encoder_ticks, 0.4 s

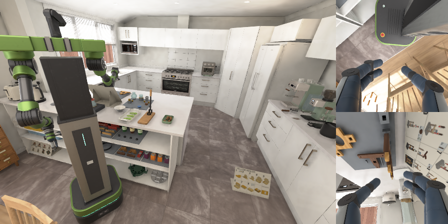R joints 29 46 63 9 -59 -143, 781 -502 1160, 46 35 -82, -60 80 1, 50, tips 0 -34 145, 12 33 146, -12 33 146. L joints -4 -51 116 3 -105 4, 37 218 834, 0 0 -100, -100 0 0, 40, tips 0 29 145, 12 -28 146, -12 -28 146. Torso joints 761. Base. Camera -1274 -5 1675, 73 -53 -44, -57 -82 4
2373,2568,2768,2154,1379,417,50,0,-34,145,12,33,146,-12,33,146,2003,1470,3364,2078,855,2093,40,0,29,145,12,-28,146,-12,-28,146,761,0,0,2048

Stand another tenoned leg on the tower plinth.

2384,2577,2716,2186,1433,393,50,0,-35,146,12,33,146,-12,33,146,2001,1470,3364,2079,855,2095,40,0,29,145,12,-27,147,-12,-27,147,761,0,0,2048
